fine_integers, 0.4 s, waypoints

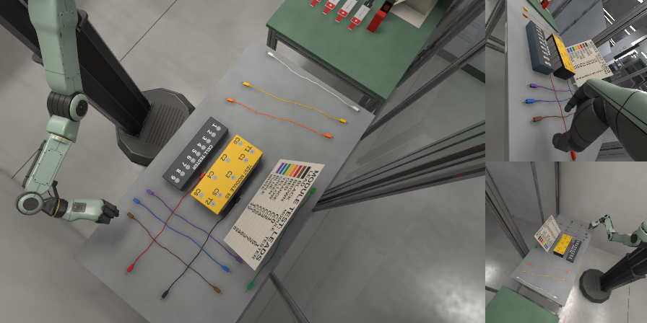R 266 -593 139, 24 -22 -95, 90 42 13, 35, tips 20 17 149, 20 90 150, 8 53 90, -13 48 80. Base. Camera 772 -481 1289, -6 21 -98, 95 30 0
26595,-59291,13913,15303,23599,-698,3530,1967,1703,14879,1995,9032,15008,784,5253,8963,-1350,4823,7961,0,0,0

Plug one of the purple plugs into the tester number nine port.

29505,-55961,8652,11423,24228,-1061,2351,1959,2203,14882,2001,8195,15013,782,5292,8929,-1391,4808,8002,0,0,0
